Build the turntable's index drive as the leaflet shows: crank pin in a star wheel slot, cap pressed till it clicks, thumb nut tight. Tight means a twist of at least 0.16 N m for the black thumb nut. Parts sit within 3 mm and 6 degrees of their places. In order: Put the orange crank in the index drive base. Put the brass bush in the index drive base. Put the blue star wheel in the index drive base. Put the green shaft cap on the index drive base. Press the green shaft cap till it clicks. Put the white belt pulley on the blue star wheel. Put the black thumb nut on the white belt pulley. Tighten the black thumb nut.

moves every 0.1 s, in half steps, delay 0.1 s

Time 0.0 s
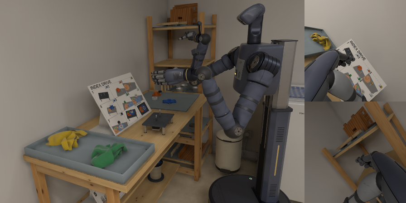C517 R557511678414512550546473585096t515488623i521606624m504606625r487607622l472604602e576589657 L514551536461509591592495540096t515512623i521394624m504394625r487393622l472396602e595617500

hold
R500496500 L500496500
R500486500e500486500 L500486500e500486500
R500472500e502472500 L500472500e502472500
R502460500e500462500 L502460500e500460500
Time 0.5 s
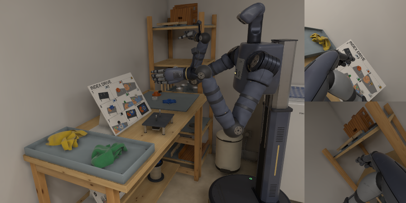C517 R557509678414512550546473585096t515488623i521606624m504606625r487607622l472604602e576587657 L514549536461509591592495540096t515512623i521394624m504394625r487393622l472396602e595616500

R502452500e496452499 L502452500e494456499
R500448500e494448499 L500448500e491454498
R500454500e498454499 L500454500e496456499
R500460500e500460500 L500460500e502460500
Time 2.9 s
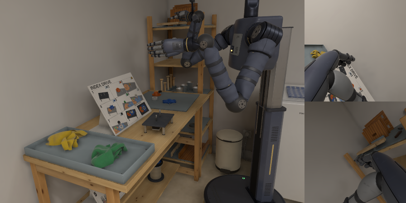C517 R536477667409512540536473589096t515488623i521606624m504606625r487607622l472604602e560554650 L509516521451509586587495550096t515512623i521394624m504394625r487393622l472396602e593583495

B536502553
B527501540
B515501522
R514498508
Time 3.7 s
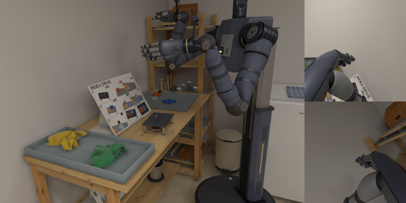C517 R509477649404512527523473594096t515488623i521606624m504606625r487607622l472604602e532555633 L504516500438509578578495562096t515512623i521394624m504394625r487393622l472396602e591583485

hold
hold
hold
hold
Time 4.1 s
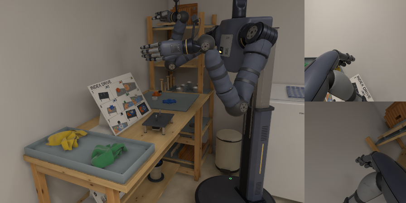C517 R508477648404512527523473594096t515488623i521606624m504606625r487607622l472604602e532555633 L503517500438509578578495562096t515512623i521394624m504394625r487393622l472396602e591583485

hold
Rm500499500
Ri498500500m500485500r500492501l500499501
Ri496500500m500453485r500462496l502480507
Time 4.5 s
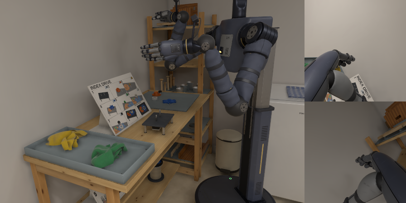C517 R508477648404512527523473594096t515488623i521606624m504605625r487606622l472604602e532555633 L503517500438509578578495562096t515512623i521394624m504394625r487393622l472396602e591583485

Ri495500500m501445465r502437471l505448498
Rm502459453r502447450l507438471
Ri498500500m502483465r502475452l505460452
Rr501496474l502487464
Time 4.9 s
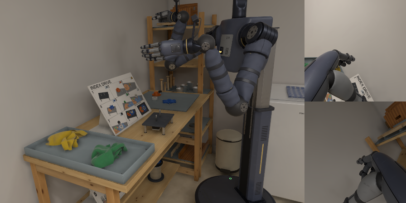C517 R508477648404512527523473594072t515488623i516604624m505546584r489540583l478542588e532555633 L503517500438509578578495562096t515512623i521394624m504394625r487393622l472396602e591583485

Rl500500483
Rr500500498
R492504510498500498500t500508501i500492501m500500499r500500498l500501497e504510490
R475514528498498496500t500512501i500489501e515526472
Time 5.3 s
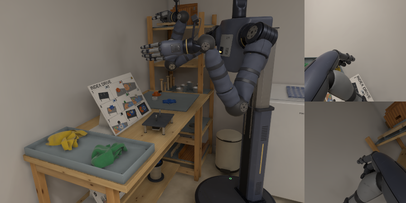C517 R508477648404512527523473594071t515488623i515605624m506543575r490540567l478538561e532555633 L503517500438509578578495562096t515512623i521394624m504394625r487393622l472396602e591583485

R465530543496496492500t500513501i500488501e523540462
R463548555494496488500t500513500i500487500e528544483
R467562563492496486500t500505501i500493501e536546511
R473574570492496484500t500517500i500482500m500500498r500501498l501500498e544548525
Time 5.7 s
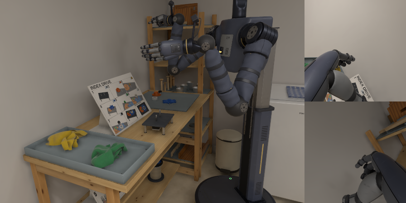C517 R501486658405520523518475595046t515505624i515588625m506543574r490540566l478539560e536562627 L503517499438509578578495562096t515512623i521394624m504394625r487393622l472396602e591583485

R481580570490494484500t500503500i500497500m499500500r500501500l501500500e548548525
R487584568490494482500t501515499i501486499m500500499r500500499l501500499e548544523
R491584564492496480500t500496500i500506500m500500501r500500501l500500501e548540521
R495586560492496480500e548538519
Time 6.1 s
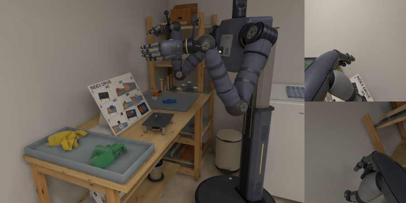C517 R496504673407534517510480597028t516516625i516576625m506543573r490540565l479539559e546572633 L503517500438509578578495562096t515512623i521394624m504394625r487393622l472396602e591583485

R501588560492494480500t499492500i499509500r500500501e550534519
R505588560490494480500e550530517
R509588558492496480500e548528515
R513592554492496478500e548526513
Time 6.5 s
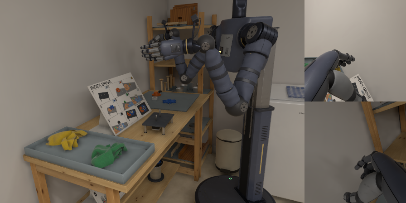C517 R497524686413549510503485599040t515509625i515585626m506543574r490540566l479539560e557580637 L503517500438509578578495562096t515512623i521394624m504394625r487393622l472396602e591583485

R515594550492496482500e554528505
R517594548494496490500e574532505
R519596544494496494500e586534508
R523596542494496494500e596528518
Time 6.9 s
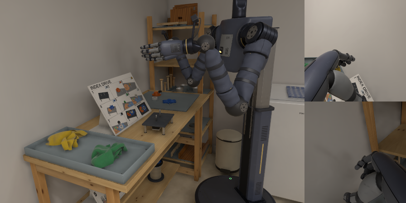C517 R500545697419558504498490599040t515509625i515585626m506543574r490540566l479539560e570586639 L503517500438509578578495562096t515512623i521394624m504394625r487393622l472396602e591583485

R523598536496496490500e588520516
R521600532496496484500e566514505
R518602526494496478500e548508501
R514602520496496474500e536504503
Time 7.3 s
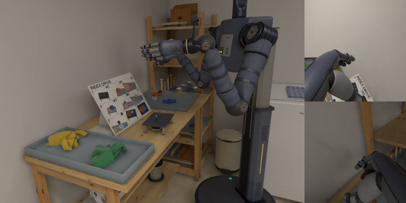C517 R505568705425566499494494600040t515509625i515585626m506543574r490540566l479539560e588591641 L504517500438509578578495562096t515512623i521394624m504394625r487393622l472396602e591583485

R512600516499498470500e528502505
R508598512499498470500
R506590508499498472500
R502578504498498476500
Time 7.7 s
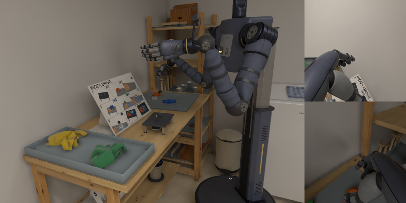C517 R508590708441581496491498600040t515509625i515585626m506543574r490540566l479539560e595592642 L504517500438509578578495562096t515512623i521394624m504394625r487393622l472396602e591583485

R500562502500498482500
R500550502500500488500e512500508
R500540500500500492500e516498512
R500532502500500494500
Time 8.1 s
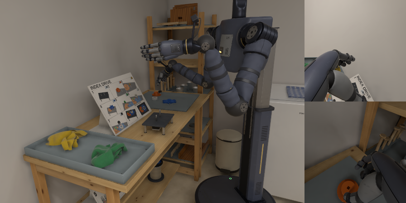C517 R509604708451587495490500599040t515509625i515585626m506543574r490540566l479539560e597592643 L503517500438509578578495562096t515512623i521394624m504394625r487393622l472396602e591583485

R500522500
R500510498
hold
hold
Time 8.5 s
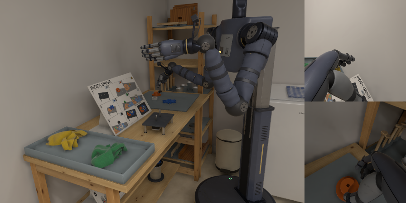C517 R509608708453588495490500599040t515509625i515585626m506543574r490540566l479539560e598592643 L503517500438509578578495562096t515512623i521394624m504394625r487393622l472396602e591583485

hold
R496520502
R492540500
R492546500e510500506
R492540500e518496520
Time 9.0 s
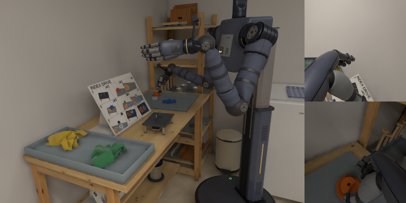C517 R508612708453588495490500599040t515509625i515585626m506543574r490540566l479539560e598592642 L504517500438509578578495562096t515512623i521394624m504394625r487393622l472396602e591583485

R494534500e512496514
R496530500
R498526500
R498520498
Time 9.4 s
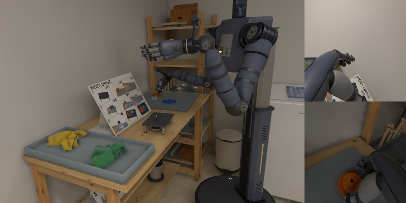C517 R506620709453588495490500599040t515509625i515585626m506543574r490540566l479539560e600591644 L504517500438509578578495562096t515512623i521394624m504394625r487393622l472396602e591583485

R498512500
R500504500
hold
hold
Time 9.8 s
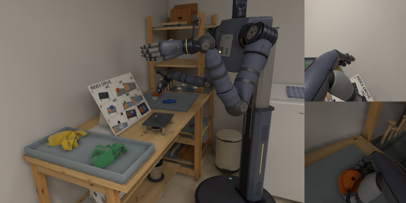C517 R506623708453588495490500599040t515509625i515585626m506543574r490540566l479539560e600592644 L503517500438509578578495562096t515512623i521394624m504394625r487393622l472396602e591583485

Rt500504500i500496500
hold
Rt500504500i500496500
Rt500503500i500495500
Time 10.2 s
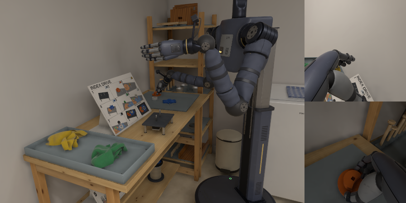C517 R506623708453588495490500599035t515512625i515581626m506543574r490540566l479539560e600592644 L503517500438509578578495562096t515512623i521394624m504394625r487393622l472396602e591583485

Rt500503500i500495500
Rt500503500i500495500
Rt500504500i500494500
Rt500504500i500494500
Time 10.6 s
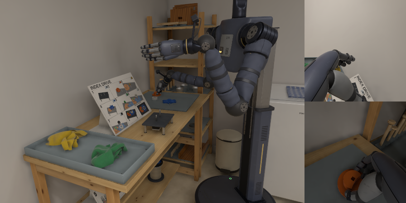C517 R506623708453588495490500599029t515515625i515576626m506543574r490540566l479539560e600592644 L503517500438509578578495562096t515512623i521394624m504394625r487393622l472396602e591583485

Rt500500499i500499500
Rt501507499i501492499m500500499r500500499l500500499
Rt501515497i502485496m500500497r500500497l501500497
Rt501521496i502480495
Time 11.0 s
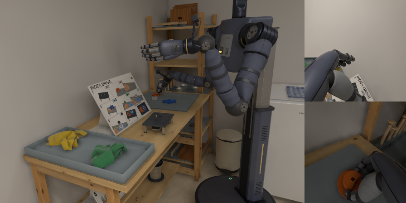C517 R506623708453588495490500599027t515516624i515574626m506543573r490540565l478539559e600592644 L503517500438509578578495562096t515512623i521394624m504394625r487393622l472396602e591583485

R500496500t502521496m500500497r500500497l501501497
R500482500t502522496i502480495m500500497r500500497l501500497
R500466500500496500500m500500497l500500498
R500452498500490502500m500500497r500500497l500500498
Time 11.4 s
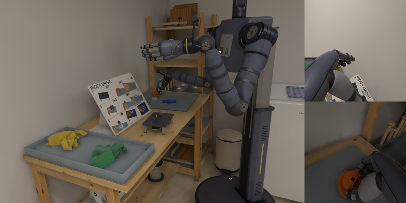C517 R506621708453588495489500599026t515517624i515572625m506544569r490540561l479540555e600592644 L503517500438509578578495562096t515512623i521394624m504394625r487393622l472396602e591583485

R502442494498484506500
R502434484496478512500t502521496m500500497r500501497l500501498
R503432472496474518500
R503438460494472524500m500500497r500501498l500501498
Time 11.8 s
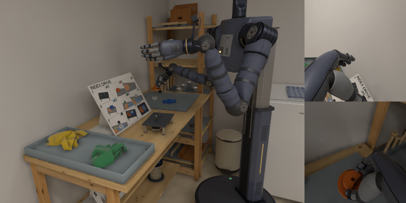C517 R506608705449585487476500597026t515517624i515572625m506544566r490541558l479540553e603590648 L503517500438509578578495562096t515512623i521394624m504394625r487393622l472396602e591583485

R503446452492472526500
R501456446490472524500e546492507
R499464442488474524500m500501499r499501499l500501499e542492505
R499470434488472524500
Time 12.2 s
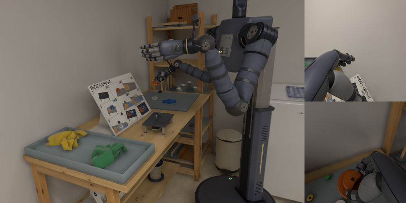C517 R506596694439573470456500590026t515517624i515572625m506544564r490541557l478541551e613589650 L503517500438509578578495562096t515512623i521394624m504394625r487393622l472396602e591583485

R499474428488470522500
R499476420488470518500
R498480410490468512500
R496482402494466506500
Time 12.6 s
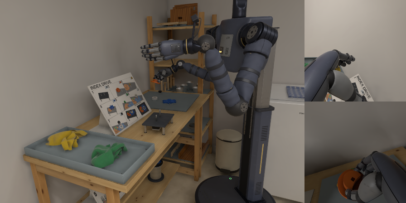C517 R506590676438561450438500578026t515517624i515572625m506545563r490542556l478542551e620587650 L504517500438509578578495562096t515512623i521394624m504394625r487393622l472396602e591583485

R494482400498466502500
R494486398502466498500
R494488396508468494500
R494488394514470490500
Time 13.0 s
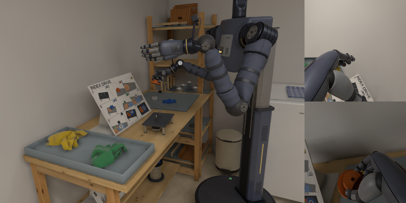C517 R505587653452560436420500560026t515517624i515572625m506545563r490542556l478542551e622586652 L503517500438509578578495562096t515512623i521394624m504394625r487393622l472396602e591583485

R496488394516472488500
R494490392518472488500
R494492392520474490500
R494492392520478492500
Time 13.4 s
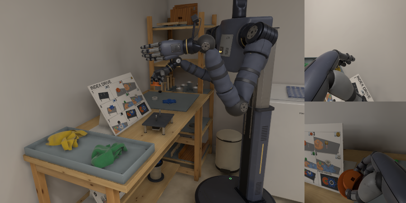C517 R504585629472572437409500541026t515517624i515572625m506545563r490542556l478542551e614587654 L504517500438509578578495562096t515512623i521394624m504394625r487393622l472396602e591583485

R496494392520480492500
R496496392518480492500
R496496392516482494500
R496498392514484496500
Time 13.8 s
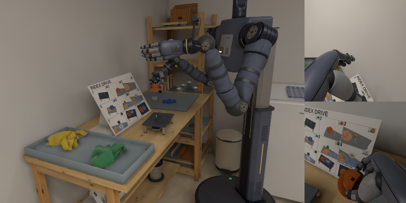C517 R504584606485582445404500527026t515517624i515572625m506545563r490542556l478542551e600589651 L503517500438509578578495562096t515512623i521394624m504394625r487393622l472396602e591583485

R496500392510484498500
R498502392508486498500
R498502392508488498500
R498504392506490500500e449498455
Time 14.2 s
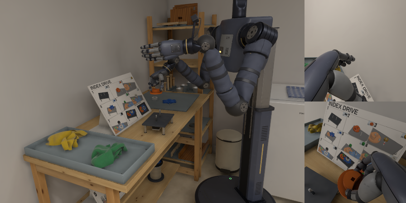C517 R503585582492587451401500517026t515517624i515572625m506545563r490542556l478542551e587591640 L503517500438509578578495562096t515512623i521394624m504394625r487393622l472396602e591583485

R498508392504492500500e442490475
R498510394502492500500e436482483
R498512398500492500500e432476485
R498516408e436476487
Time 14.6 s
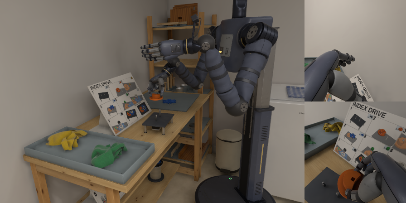C517 R503587558495588454400500510026t515517624i515572625m506545563r490542556l478542551e574589632 L503517500438509578578495562096t515512623i521394624m504394625r487393622l472396602e591583485

R497520420498496500500e446478483
R499522434e460480485
R501522450e468482489
R501522466e474486498
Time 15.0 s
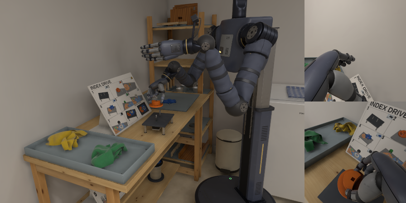C517 R503592541496588453400500508026t515517624i515572625m506545563r490542556l478542551e563584629 L503517500438509578578495562096t515512623i521394624m504394625r487393622l472396602e591583485

R500524478500498500500e480488504
R500524488e490494504
R500520494e500500502
R500512498
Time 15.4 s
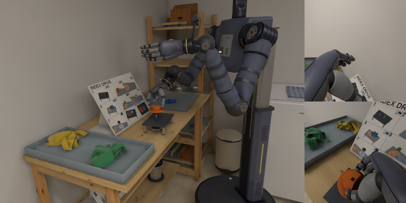C517 R503597537497588453400500507026t515517624i515572625m506545563r490542556l478542551e558582629 L503517500438509578578495562096t515512623i521394624m504394625r487393622l472396602e591583485

hold
hold
hold
R498512502498502498500
R498524504496504498500
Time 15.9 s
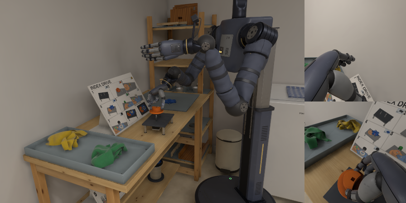C517 R503598537497588453400500507026t515517624i515572625m506545563r490542556l478542551e559582629 L503517500438509578578495562096t515512623i521394624m504394625r487393622l472396602e591583485

R498524502496502500500
R500518502
R500520500
R500526500
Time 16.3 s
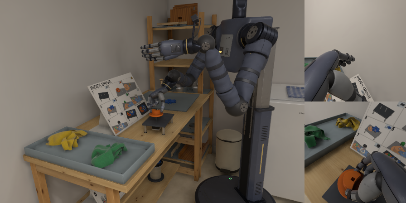C517 R502603537497587451400501508026t515517624i515572625m506545563r490542556l478542551e561583630 L503517500438509578578495562096t515512623i521394624m504394625r487393622l472396602e591583485

R502528500
R502526500
R500522500
R500518500
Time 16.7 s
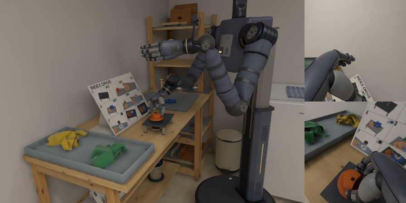C517 R502609537497587451400501508026t515517624i515572625m506545563r490542556l478542551e563585630 L503517500438509578578495562096t515512623i521394624m504394625r487393622l472396602e591583485

R500514500
R500510502
hold
hold
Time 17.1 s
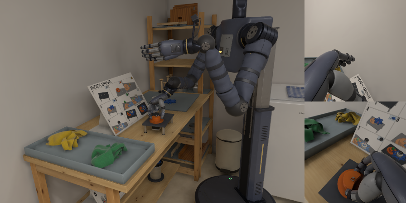C517 R502612537497587451400501508026t515517624i515572625m506545563r490542556l478542551e564585630 L503517500438509578578495562096t515512623i521394624m504394625r487393622l472396602e591583485

R502500500
hold
Rt501516497i502485497r500501500
R500498500t500505499i500495499
Rt500499500i500501500r500499500
R500496500t500498500i500502500r500499500
R500494500t500497500i500503500
R500484500t500496500i500504500
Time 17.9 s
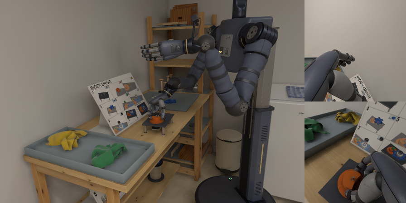C517 R502612537497587451400501508029t514515624i515575625m506545563r490542556l478542551e564585630 L503517500438509578578495562096t515512623i521394624m504394625r487393622l472396602e591583485

R500474500t500494500i500508500m500499505r500500503l500498504e488492502
R500464500t500497500m500498507r500499503l500499503
R500458502m500499508r500499507l501498506
R498456506t501500500m500500506l501500503
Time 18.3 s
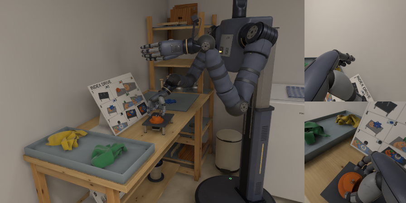C517 R502606537497587451400501508037t514510624i514582625m506543567r490541559l478540553e562584630 L503517500438509578578495562096t515512623i521394624m504394625r487393622l472396602e591583485

R498460510m500501504l500500503
R498474508r500500502l500500502
Rr500500502
Rm500500501r500500502
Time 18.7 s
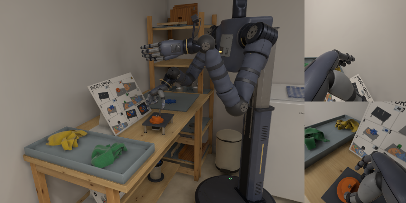C517 R502598538496587451400501508038t515510624i515583625m506544573r490540564l478540558e560583630 L503517500438509578578495562096t515512623i521394624m504394625r487393622l472396602e591583485

Rl501500501
R502500500
Rt500498501i501503501
Rt499491501i500511501
Rt500484500i501517500
Rt500482498i500517497
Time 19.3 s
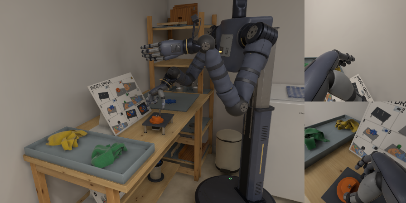C517 R502598538497587451400501508044t515507625i515588626m506544574r490540566l479540559e560583630 L503517500438509578578495562096t515512623i521394624m504394625r487393622l472396602e591583485

Rt500487498l500499501
hold
hold
hold
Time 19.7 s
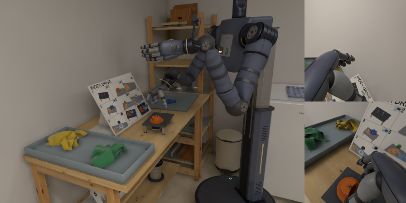C517 R502598538497587451400501508069t515488623i515601625m506544574r490540566l479539560e560583630 L503517500438509578578495562096t515512623i521394624m504394625r487393622l472396602e591583485

R506500526500504500500t500503501i500497500
R511502554498508500500t500512501i500489500
R515504576492512502500t500515501e535504571
R514506592488514502500t500512499e546502589
